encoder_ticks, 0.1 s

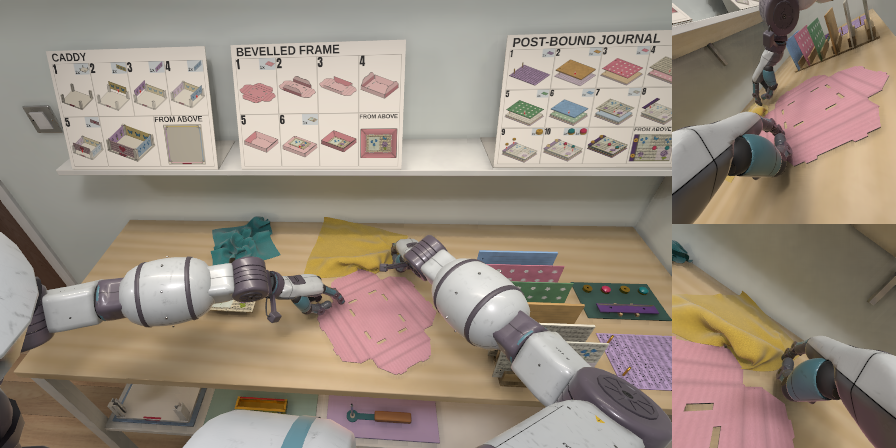R joints 63 49 -61 87 37 -44 39, 809 -311 804, 11 3 -99, 99 10 11, 0, tips 44 96 117, 44 137 148, 7 50 80. L joints 72 33 -82 103 38 -46 31, 646 -66 805, 6 -7 -100, -68 73 -9, 0, tips 45 -96 117, 40 -139 148, 8 -50 80. Torso joints 511. Base. Camera 35 -251 1653, 75 13 -65, 13 -99 -5
2764,2611,1357,3039,2473,1552,2492,0,44,96,117,44,137,148,7,50,80,2873,2426,1111,3215,2481,1523,2398,0,45,-96,117,40,-139,148,8,-50,80,511,0,0,2048

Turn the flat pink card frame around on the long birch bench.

2781,2599,1352,3006,2496,1528,2474,0,44,96,117,37,137,150,7,50,80,2884,2418,1099,3203,2504,1503,2383,0,45,-96,118,39,-117,155,8,-50,80,510,0,0,2048
